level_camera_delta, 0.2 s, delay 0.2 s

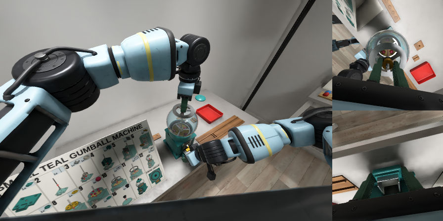R 120 556 266, -23 91 36, -85 0 -53, 64. L 73 289 343, 0 100 0, 28 0 96, 24. Base. Camera 576, 0 67 74, 100 0 0

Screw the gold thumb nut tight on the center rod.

R501500501500500500488 L500500500500594500488
